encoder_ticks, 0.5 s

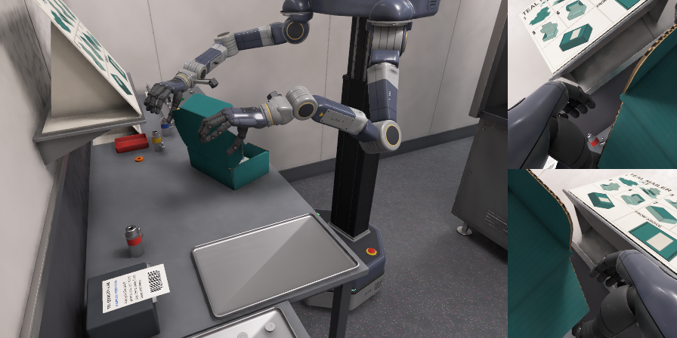R joints 45 78 -95 76 63 -4 9, 700 -130 190, 60 28 -75, 59 48 65, 69, tips 15 5 125, 21 89 125, 4 89 125, -13 89 122, -27 90 109. L joints 38 41 -43 87 46 -41 -14, 672 172 194, 58 -25 -77, -72 28 -63, 70, tips 15 -4 124, 21 -89 126, 4 -89 125, -12 -89 122, -27 -88 110. Torso joints 604. Base. Camera 1033 892 570, -47 -73 -50, -82 57 -4
2559,2931,966,2916,2762,2002,2151,69,15,5,125,21,89,125,4,89,125,-13,89,122,-27,90,109,2477,2512,1555,3039,2566,1584,1894,70,15,-4,124,21,-89,126,4,-89,125,-12,-89,122,-27,-88,110,604,0,0,2048

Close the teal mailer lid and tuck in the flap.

2559,2819,1076,2922,2638,1949,2098,69,15,4,124,21,89,125,4,89,125,-13,89,122,-28,91,109,2480,2395,1553,3144,2288,1629,1958,70,15,-5,124,21,-89,126,4,-89,125,-12,-88,122,-28,-91,108,604,0,0,2048
